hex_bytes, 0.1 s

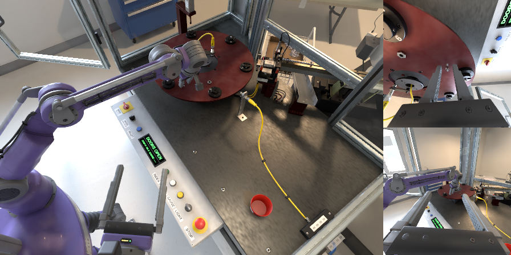R -121 419 156, 5 7 100, 99 14 -6, 80. L -59 671 652, -20 91 37, -85 3 -52, 28. Camera 849, -4 84 53, 100 4 0

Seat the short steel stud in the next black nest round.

8008008008008008000007DB8037B382486C775A78
